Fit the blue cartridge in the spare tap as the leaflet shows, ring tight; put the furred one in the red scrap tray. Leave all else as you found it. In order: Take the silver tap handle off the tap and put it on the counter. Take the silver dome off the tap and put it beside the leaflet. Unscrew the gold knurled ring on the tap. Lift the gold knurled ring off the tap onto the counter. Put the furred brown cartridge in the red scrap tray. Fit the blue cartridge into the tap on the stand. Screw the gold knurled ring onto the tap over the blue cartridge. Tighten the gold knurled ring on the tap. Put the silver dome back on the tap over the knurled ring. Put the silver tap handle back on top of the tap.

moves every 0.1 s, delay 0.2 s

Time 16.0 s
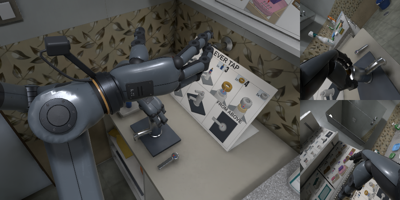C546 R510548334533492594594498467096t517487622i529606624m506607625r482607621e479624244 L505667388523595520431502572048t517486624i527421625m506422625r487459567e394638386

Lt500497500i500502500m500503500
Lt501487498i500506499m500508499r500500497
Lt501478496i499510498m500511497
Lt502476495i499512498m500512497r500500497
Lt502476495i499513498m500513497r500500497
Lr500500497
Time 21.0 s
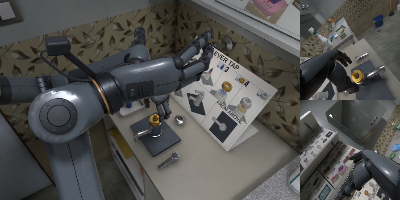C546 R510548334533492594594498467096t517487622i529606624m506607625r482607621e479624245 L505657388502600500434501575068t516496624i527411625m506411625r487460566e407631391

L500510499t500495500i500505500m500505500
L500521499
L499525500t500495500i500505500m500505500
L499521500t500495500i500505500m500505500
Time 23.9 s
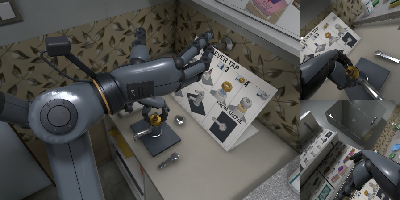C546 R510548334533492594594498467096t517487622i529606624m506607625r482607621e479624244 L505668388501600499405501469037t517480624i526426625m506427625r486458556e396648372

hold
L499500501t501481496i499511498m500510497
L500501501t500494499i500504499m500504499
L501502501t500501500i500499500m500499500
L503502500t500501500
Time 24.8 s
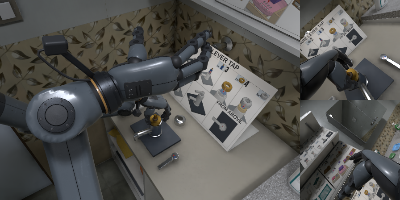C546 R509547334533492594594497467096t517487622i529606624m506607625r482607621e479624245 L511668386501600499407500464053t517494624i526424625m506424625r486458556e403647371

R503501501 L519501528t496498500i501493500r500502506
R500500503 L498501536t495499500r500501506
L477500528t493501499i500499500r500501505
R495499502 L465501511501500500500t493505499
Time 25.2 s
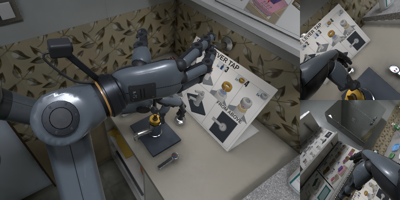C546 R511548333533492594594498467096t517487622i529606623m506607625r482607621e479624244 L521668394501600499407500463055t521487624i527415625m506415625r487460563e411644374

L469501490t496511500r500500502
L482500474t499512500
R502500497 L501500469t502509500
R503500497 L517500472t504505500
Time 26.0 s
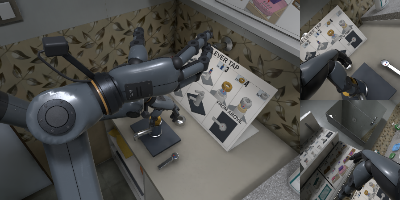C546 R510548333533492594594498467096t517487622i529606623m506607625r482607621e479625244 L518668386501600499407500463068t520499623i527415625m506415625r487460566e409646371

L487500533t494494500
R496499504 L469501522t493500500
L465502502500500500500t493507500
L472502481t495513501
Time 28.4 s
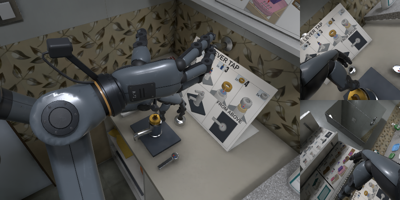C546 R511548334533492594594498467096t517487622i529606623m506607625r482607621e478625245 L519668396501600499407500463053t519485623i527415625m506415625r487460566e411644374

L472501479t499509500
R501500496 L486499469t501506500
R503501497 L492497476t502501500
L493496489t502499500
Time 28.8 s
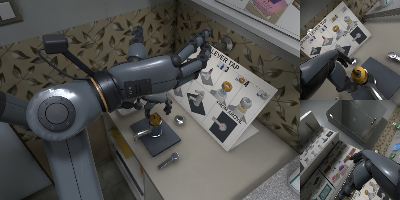C546 R510548334533492594594497467096t517487622i529606623m506607625r482607621e479625245 L507668391502600499407501463062t514494623i527415625m506415625r487460566e399648371

L495497497t502498500
L497499500
hold
L500500500
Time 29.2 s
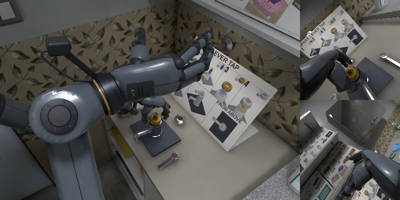C546 R510548334533492594594498467096t517487622i529606623m506607625r482607621e479625245 L505667388501600499407501463061t517492623i527415625m506415625r487460566e398648370

Lt500496500i500503500m500503500
Lt500494500i500505500m500505500
Lt500494500m500505500
Lt500495500i500505500m500505500
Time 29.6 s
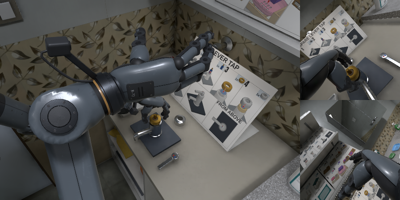C546 R510548334533492594594498467096t517487622i529606623m506607625r482607621e479625245 L505667388501600499407501464055t517489623i527417625m506417625r487460566e398648370

Lt500496500i500505500m500505500
Lt500496500i500505500m500505500
Lt500496500i500505500m500505500
Li500505500m500505500
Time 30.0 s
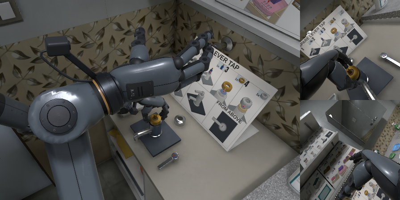C546 R510548334533492594594498467096t517487622i529606623m506607625r482607621e478625245 L505667388501600499407501464043t517484623i526423625m506424625r487460566e398648370

L500499500t500501500i500500499m500505500
L500497500t500497500i500502500m500501500
L499496499t501492500i500504500m500502499r500500498
L499496499t501489498i500505499m500504498r500500497
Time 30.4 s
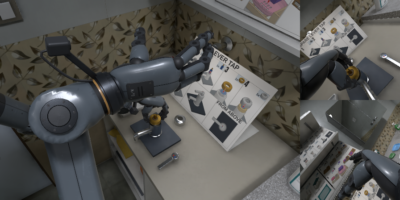C546 R510548334533492594594498467096t517487622i529606623m506607625r482607621e479625245 L505666388501600499407501464041t517484623i526425624m506427625r487460566e398648371

Lt500492499i500504499m500504498r500500497
Lt500491499i499507499m500506499r500500497
Lm500506499r500500497
L500497500r500500497
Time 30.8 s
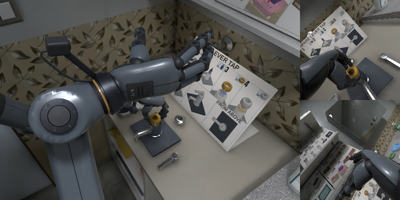C546 R510548334533492594594498467096t517487622i529606623m506607625r482607621e479625245 L505665388501600499407501464038t517481623i526425625m506426624r487460563e398648371

L500486500r500500497
L500474500
L503471498t501489498r500499498
L509476496500500500500r500499498
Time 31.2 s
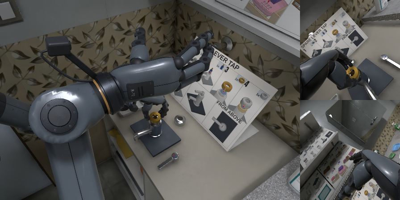C546 R510548334533492594594498467096t517487622i529606623m506607625r482607621e479625245 L505659388501600499407501464038t516482624i526426625m506427625r487460559e400647372

R500500500 L524484491501500499500
L539494485501500498500r500499499
L548505482500500498500
L549515481500500498500
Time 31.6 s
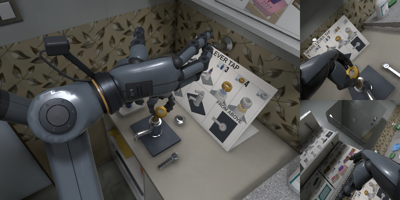C546 R510548334533492594594498467096t517487622i529606623m506607625r482607621e479625245 L515653384503600500407502464038t517481624i526426625m506427625r487459557e411644372

L545526483
L540535484
L532543487500500500500
L524548490500500501500
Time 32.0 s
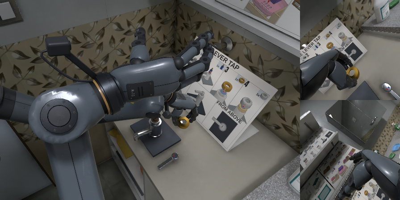C546 R510548334533492594594498467096t517487622i529606623m506607625r482607621e479625245 L535663377503600500407503464038t517481624i526426625m506427625r487458557e425641367

L516549493499500501500
L509545496499500501500
L503533498
L500519499
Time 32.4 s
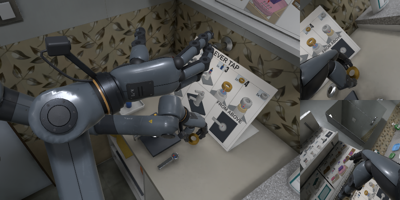C546 R510548334533492594594498467096t517487622i529606623m506607625r482607621e479625245 L543684374500600499407500463038t517481624i526426625m506427625r487458557e430639362

L498509500
L499503500
hold
hold
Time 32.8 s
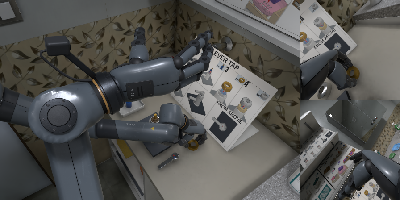C546 R510548334533492594594498467096t517487622i529606623m506607625r482607621e479625245 L543689373501600499407500464037t517481624i526426625m506428625r487458557e430640361

L500502500t501492499i500505499m500504499r500499500
Lt500497500i500502500m500501500
Lt500501500i500499500m500499500r500501500
Lt500501500i500498500m500498500r500501500
L499502500t500502500i500498500m500498500
L499501500t500502500i500498500m500497500
L500495500t500505500i500495500m500494500r500500501
L500487500500501500500t500503500r500501505
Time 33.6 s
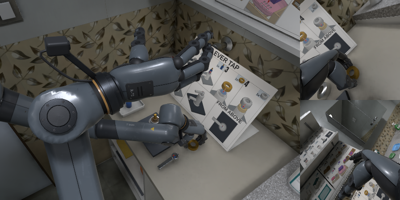C546 R510548334533492594594498467096t517487622i529606623m506607625r482607621e479625245 L543689373501600499407500464042t516483624i526424625m506425625r487458557e430640361

L499472501501504499500i500498500r500502506
L498458501501509498500r500501506e495497516
L493449502502518496500r500500505
L486446505504525495500
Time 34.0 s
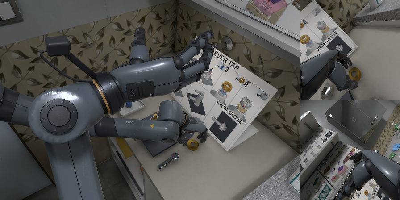C546 R510548334533492594594498467096t517487622i529606623m506607625r482607621e479625245 L543680374502600500405502468050t516487624i527420625m506420625r487460562e429639365

L477451508505529496500
L471459510505531497500r500500501
L467471512505531498500
L464481513505530498500
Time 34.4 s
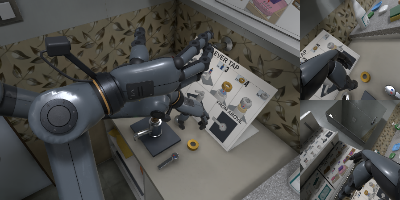C546 R510548334533492594594498467096t517487622i529606623m506607625r482607621e479625245 L536658376510599504401509506050t516487624i527420625m506419625r487460566e420637378

L463491513506530499500
L462499513506531500500
L462505513506530501500
L464509513506529501500
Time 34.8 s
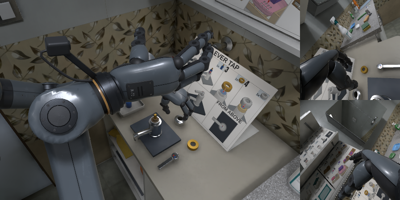C546 R510548334533492594594498467096t517487622i529606623m506607625r482607621e479625245 L520651382516598508414510550050t516487624i527420625m506419625r487460567e408633389

L471508511505524501500
L479506508504518501500
L489503504502510501500
hold
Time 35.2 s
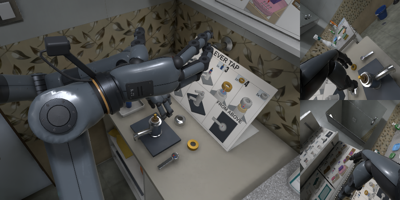C546 R510548334533492594594498467096t517487622i529606623m506607625r482607621e479625245 L506654387519598510440503580050t516487624i527420625m506419625r487460567e400630394

L500500500500500501500
hold
hold
L500508501t501497500i500503500m500503500
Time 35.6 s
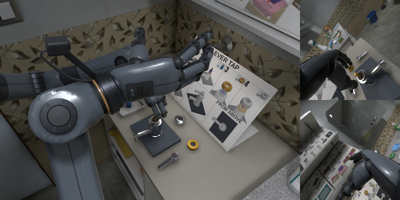C546 R510548334533492594594498467096t517487622i529606623m506607625r482607621e479625245 L505655388519598510445502583050t516487624i527420625m506419625r487460567e400629395

L500515501t501495500i500505500m500506500
L500518501i500505500
L500516501501500500500t500496500i500505500m500506500
L500509500t500496500i500505500m500506500
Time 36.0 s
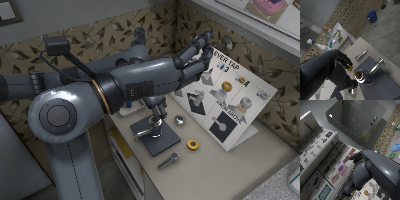C546 R510548334533492594594498467096t517487622i529606623m506607625r482607621e479625245 L505659388518598510445502583043t517484624i526424625m506424625r487460567e400630394

Lt500496500i499505500m500506500
Lt500496500i499505500m500506500
L499500500t500496500i499506500m500506500
Lt500495500i499506500m500506500
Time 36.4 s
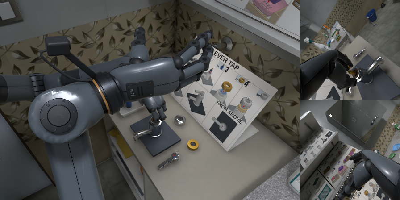C546 R510548334533492594594498467096t517487622i529606623m506607625r482607621e479625245 L505662388518598511445501583032t517479624i526430625m506431625r487460567e399631393

Lt500495500i499506500m500506500
Lt500495500i499506500m500506500
Lt500495500i499506500m500506500
Lt500495500i499506500m500506500
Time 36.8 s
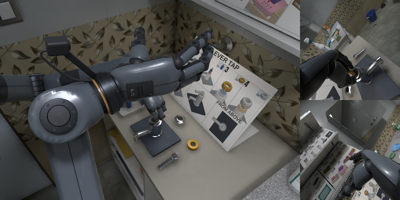C546 R510548334533492594594498467096t517487622i529606623m506607625r482607621e479625245 L504662388518598511445501583019t517474624i525437625m506439625r487460567e399631393

Lt500494500i499506500m500506500
L500500500t500494500i500501499m500501499
Lt500494500
Lt500494500
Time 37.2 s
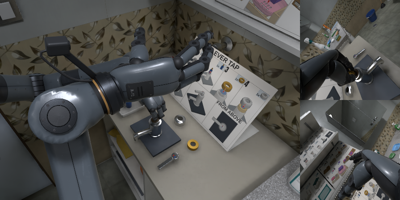C546 R510548334533492594594498467096t517487622i529606623m506607625r482607621e479625245 L505662388518598511445501583007t517467624i524443626m506444626r487460567e399631393

Lt500498499i500502499m500502499
Lt500496498i500505499m500505498r500500499
Lt501492497i499507498m500507497r500500497
L500498500t501491497i499507498
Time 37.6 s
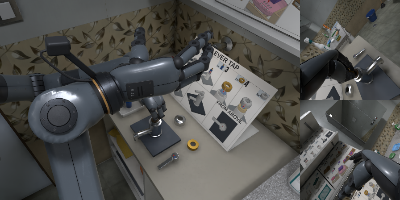C546 R510548334533492594594498467096t517487622i529606623m506607625r482607621e479625245 L505662388518598511445501583004t517463624i525442625m506443625r487460567e399631393

L500489500r500500497
L499478500t501491497r500500497
L499473501500499500500m500504498r500500497
L497474504500497499500r500500497
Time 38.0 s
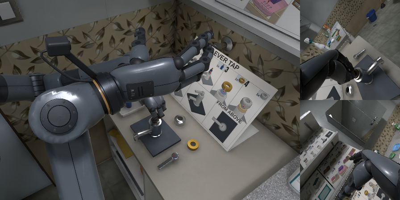C546 R510548334533492594594498467096t517487622i529606623m506607625r482607621e479625245 L505659388518598511445501583002t517463623i524443624m506446624r487460563e400630394

L489482515499491498500
L479491528498484496500r500499497e470506498
L471498539498478494500
L466501545498474492500
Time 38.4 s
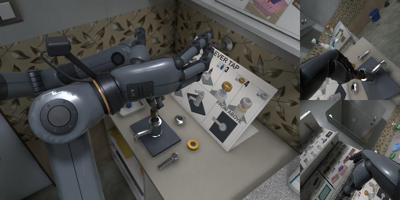C546 R511548334533492594594498467096t517487622i529606623m506607625r482607621e479625245 L501650393520597512436503577002t517463623i524443625m506446624r487460560e393629395

L464503547499473492500r500499499
L465505546499473493500
L466507546498473494500e469512478
L466508546498473496500e477512478
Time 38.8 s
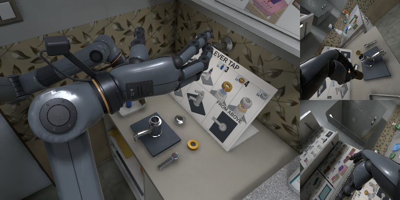C546 R510548334533492594594498467096t517487622i529606623m506607625r482607621e479625245 L486650414525595518413514547002t517463623i524443625m506446624r487458557e373634389

L467510546497473498500
L468511546496473500500
L469513546496473503500
L469515546495472506500
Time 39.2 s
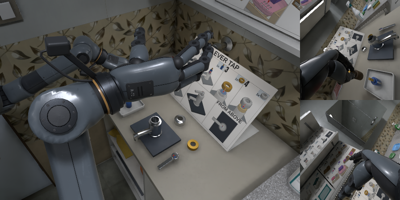C546 R510548334533492594594498467096t517487622i529606623m506607625r482607621e479625245 L471654434521595523402520507001t517463623i524443625m506446624r487458557e365638381

L471519544495472508500
L475523540496473510500
L483525528497478510500
L492523515498485508500
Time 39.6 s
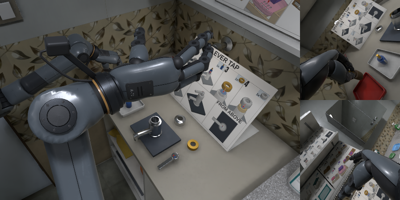C546 R510548334533492594594498467096t517487622i529606623m506607625r482607621e479625245 L456662454503598521407510464001t517463623i524443625m506446624r487458557e368639381

L498514506500493504500
L500505501
hold
hold
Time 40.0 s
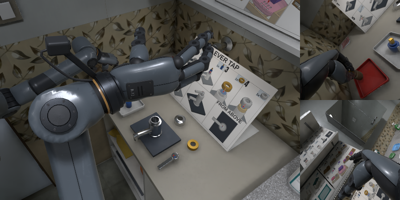C546 R510548334533492594594498467096t517487622i529606623m506607625r482607621e479625245 L452670460490598518415501448001t517463623i524443625m506446624r487458557e371640382

hold
hold
L501509498500499500500
L500517496
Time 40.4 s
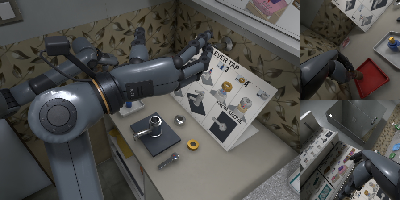C546 R510548334533492594594498467096t517487622i529606623m506607625r482607621e479625245 L452670460490598518415501448001t517463623i524443625m506446624r487458557e371640382

L499517496
L500512497
L500506498
L500502499i499507497m500503499r500499499
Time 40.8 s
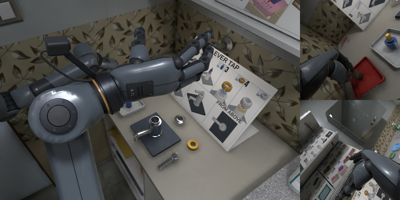C546 R510548334533492594594498467096t517487622i529606623m506607625r482607621e479625245 L452677459490598518415501447001t517463623i524443625m506446624r487458557e371641379

hold
L500500500499500500500
hold
hold
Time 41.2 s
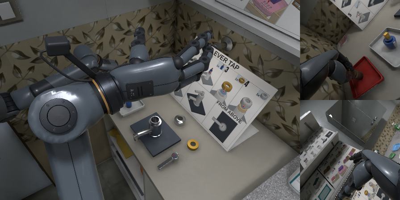C546 R510548334533492594594498467096t517487622i529606623m506607625r482607621e479625245 L452677459490598518415501447001t517463623i524444624m506446624r486457556e371641379

L500500500t501493498i500505499m500502499
L500501500t500498500i500502500m500501500
Lt500501500i500499500m500499500
Lt500501500m500499500
